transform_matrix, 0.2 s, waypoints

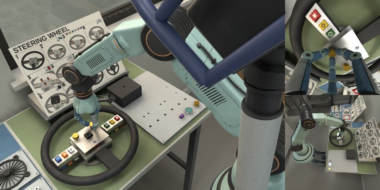R 517 155 89, 0 0 -100, -25 97 0, 19, tips 0 -18 147, 15 9 146, -15 8 146. Base. Camera -85 494 823, 51 -53 -68, -75 -66 -5
matrix: -0.968 -0.252 0.004 0.517 -0.252 0.968 0.002 0.155 -0.004 0.001 -1.000 0.089; gripper: 0.019; thumb: 0.000 -0.018 0.147; index: 0.015 0.009 0.146; middle: -0.015 0.008 0.146
base: 0.000 0.000 0.000

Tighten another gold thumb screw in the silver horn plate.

matrix: -0.993 0.120 0.005 0.517 0.120 0.993 0.001 0.155 -0.004 0.001 -1.000 0.089; gripper: 0.004; thumb: 0.000 -0.009 0.143; index: 0.005 0.003 0.141; middle: -0.004 0.001 0.141
